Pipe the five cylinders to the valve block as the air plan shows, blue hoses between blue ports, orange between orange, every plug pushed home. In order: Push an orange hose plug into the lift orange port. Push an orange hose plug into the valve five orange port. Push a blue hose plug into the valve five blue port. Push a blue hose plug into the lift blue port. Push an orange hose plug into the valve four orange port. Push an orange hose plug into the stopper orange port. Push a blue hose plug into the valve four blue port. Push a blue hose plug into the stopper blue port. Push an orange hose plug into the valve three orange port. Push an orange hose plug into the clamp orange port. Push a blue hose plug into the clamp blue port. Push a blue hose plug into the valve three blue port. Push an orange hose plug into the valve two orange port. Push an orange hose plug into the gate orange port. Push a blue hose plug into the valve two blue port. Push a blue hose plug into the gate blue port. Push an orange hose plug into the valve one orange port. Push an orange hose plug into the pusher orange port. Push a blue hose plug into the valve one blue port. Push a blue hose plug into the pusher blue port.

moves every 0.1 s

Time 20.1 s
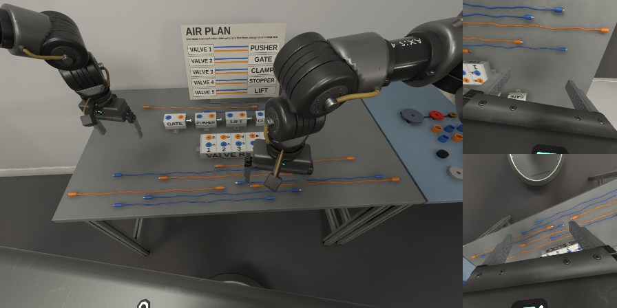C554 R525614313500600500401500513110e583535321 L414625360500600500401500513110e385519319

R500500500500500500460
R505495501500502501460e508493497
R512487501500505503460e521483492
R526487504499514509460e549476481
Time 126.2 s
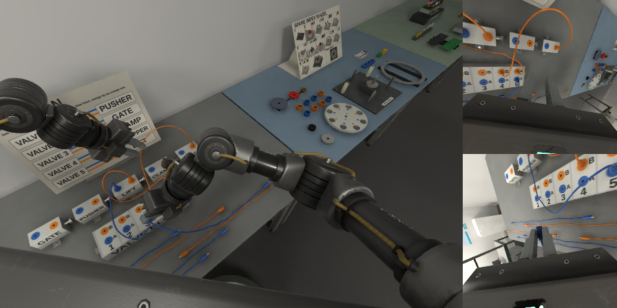C554 R443639299435573480561566544011e547602307 L430630349534586538572451548022e355552294

R495489518474540493500e499496502
R495492518474540494500e499497502
R495496518474539495500 Le499496499
R495500517474539497500
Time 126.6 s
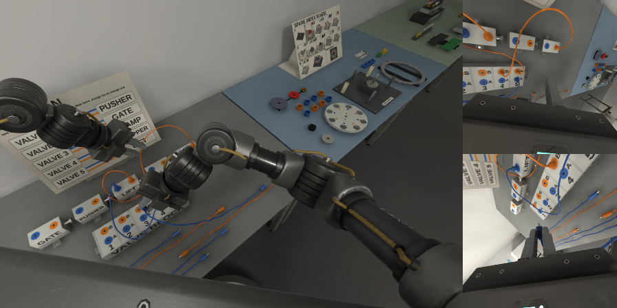C554 R441636306433573490574565481011e546601307 L430630349534586538572451548022e355551294

R495503518474540498500
R496507517474540499500
R496512517473539500500
R496517517473539501500
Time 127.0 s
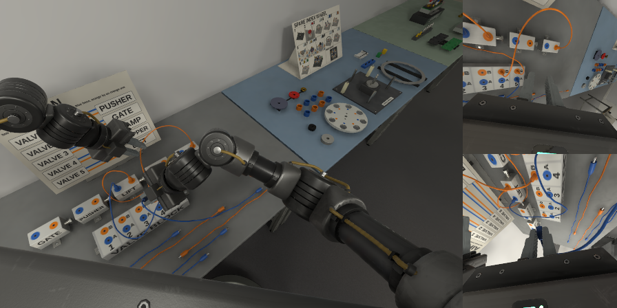C554 R439639312431572499553550431011e544608302 L430630349533586538572451548022e355551294

R496523517474539502500
R496528515474539503500
R497536514474537504500e501522478
R497543513476535505500e506516485
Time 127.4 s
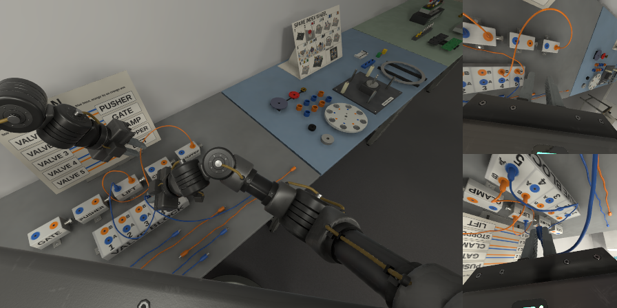C554 R438652319431572510501514401011e543617293 L430630349534586538572451548022e355551294

R498547511482526504500e506513488
R499548508489516503500e503511490
R500540505496507502500e502504496
R501529502e502501499
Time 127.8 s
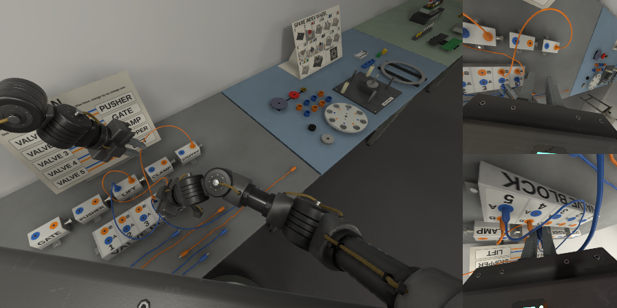C554 R437669322431571514480500402011e544621289 L430630349534586538572451548022e355551294

R501515501501500500500
R501506500
hold
hold
R500501500
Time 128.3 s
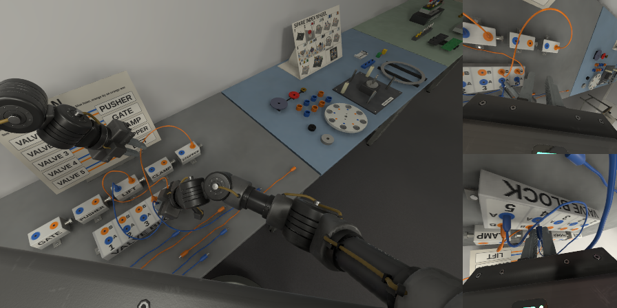C554 R437672322431571514480500402011e544621289 L430630349533586538572451548022e355551294

R500503501
R500505501
R500506500
R500507499
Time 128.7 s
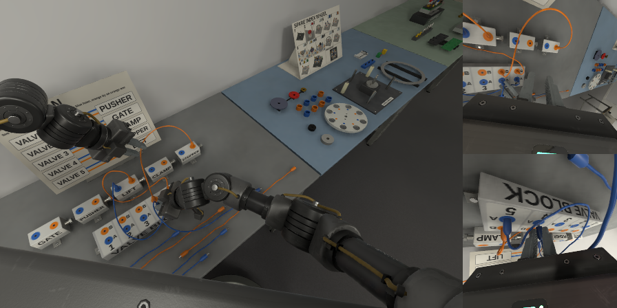C554 R437673323431571514480500402011e544621289 L430630349533586538572451548022e355551294

R500507499e500499502
R501507500e500497504
R501508500e500496505
R501509500
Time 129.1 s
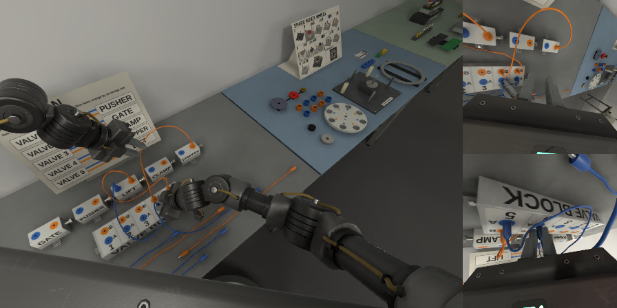C554 R436675323430570515480501402011e544620290 L430630349533586538572451548022e355551295

R501511500
R501512500
R501512500
R501514500
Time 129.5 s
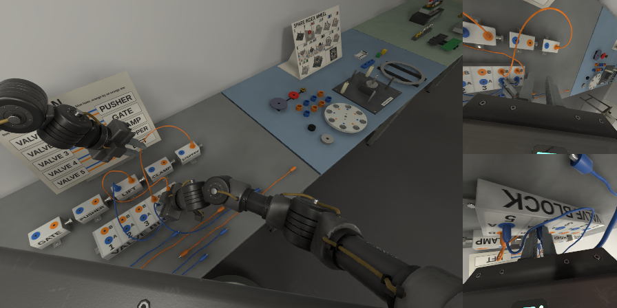C554 R436676323429569515480501402011e544620290 L430630349533586538572451548022e355551295

R500500501500500500500
R501500500499500498500
hold
hold
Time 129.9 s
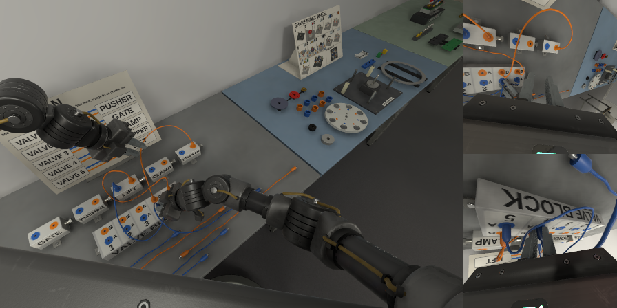C554 R437676322430570514480500402011e545620290 L430630349534586538572451548022e356551294

hold
hold
R502499500500500499500
R502498500
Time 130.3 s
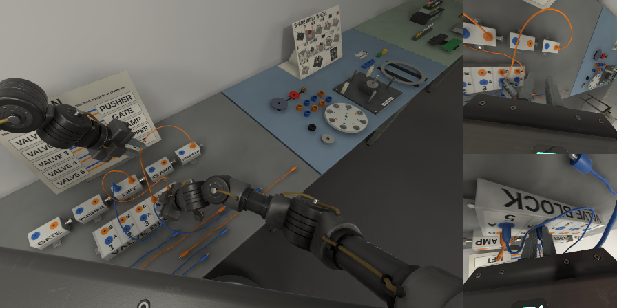C554 R437676322430570514480500402011e544620290 L430630349534586538572451548022e355551294

hold
hold
R501499499
hold
hold
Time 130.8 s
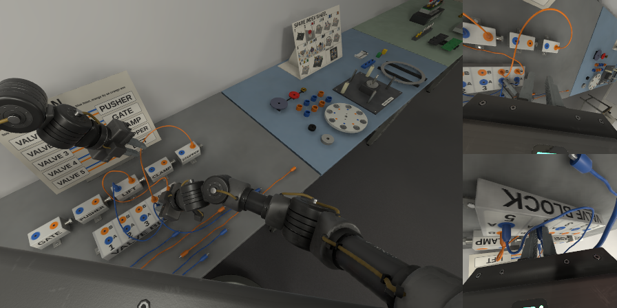C554 R436676322431571515480501402011e544620290 L430630349534586538572451548022e355551294

hold
R500500500
hold
hold
hold
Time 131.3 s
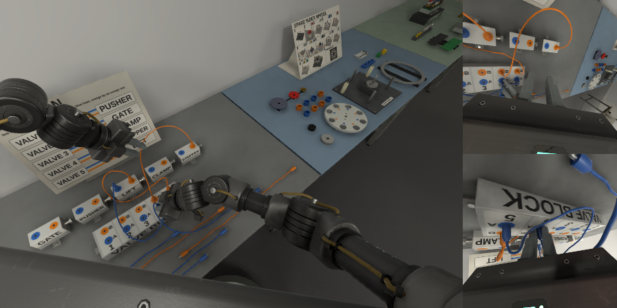C554 R436676323431570514480500402011e543620290 L430630349533586538572451548022e355551294

R501500500500500500514
R501500500500500500511
hold
hold
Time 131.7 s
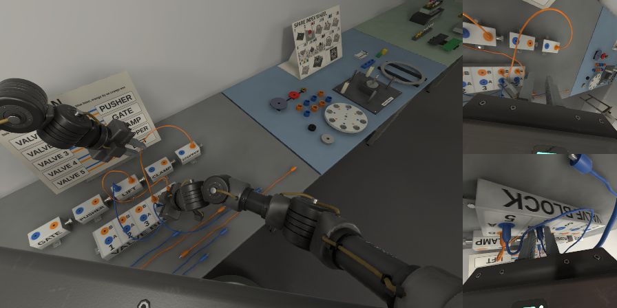C554 R436676323431571514480500402022e544620290 L430630349534586538572451548022e355551294

R500499500
R505495499
R512487498
R524475496
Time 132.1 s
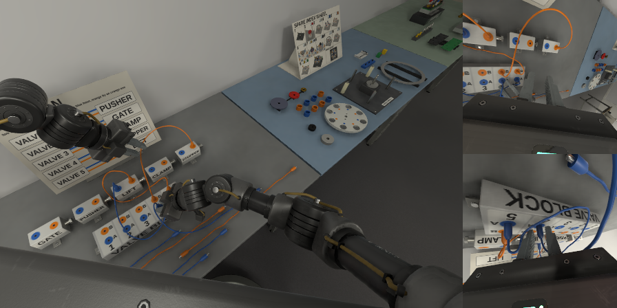C554 R439674322431571514480500402022e547621290 L430630349534586538572451548022e356551294

R533463495
R543456495500500499500
R549454496502499498500
R555457498504499496500e544486516
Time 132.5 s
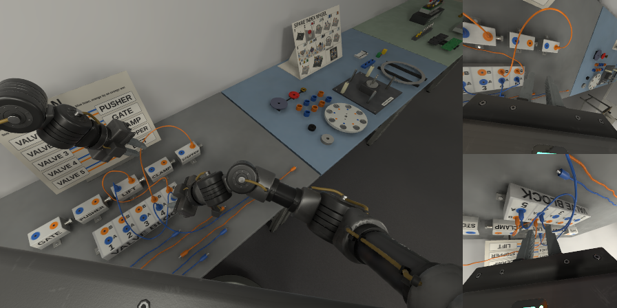C554 R454658320431571515480502402022e562620294 L430630349534586538572451548022e355551294

R559462499506498494500e545480518
R564468501507498493500e547477517
R567473501507498492500
R569477502507498492500e554465516
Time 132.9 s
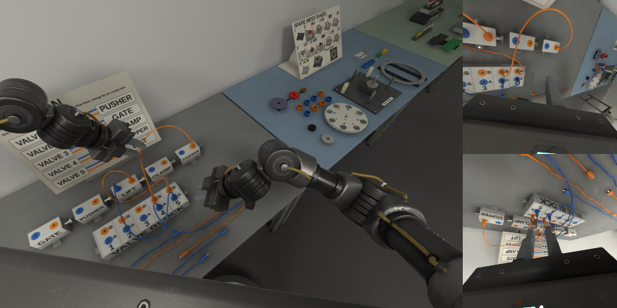C554 R479644320437575521482513402022e581612300 L430630349534586538572451548022e355551294

R569480503507498492500e559453517
R571483503506498492500e562451510
R572486503505499491500e559460499
R572487503506499491500e559459491
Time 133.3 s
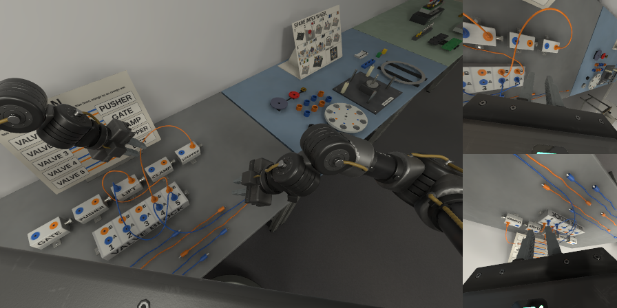C554 R503638322444579527486522404022e604595303 L430630349534586538572451548022e355551294

R573489503506499491500e559461484
R573491503505499491500e558467475
R573493503504500491500e555476467
R573493503505500492500e551478459
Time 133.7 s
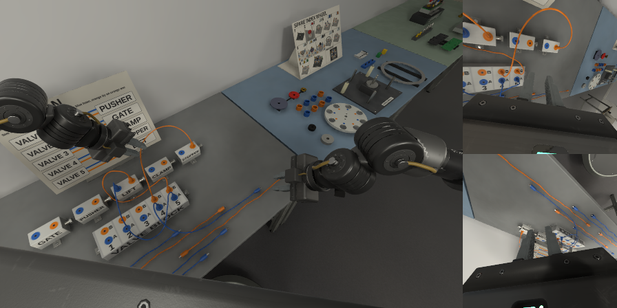C554 R531634323453582533490531406022e627582294 L430630349534586538572451548022e355551294

R573495503504501492500
R573495504504501492500
R572495504504502492500
R572496503504502491500
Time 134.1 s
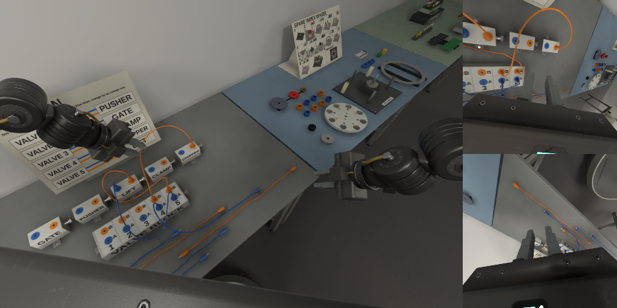C554 R564631325464585539493539408022e645575275 L430630349534586538572451548022e355551294

R572496503504502491500
R567496503503502492500
R559497503503503494500
R545497503502503495500
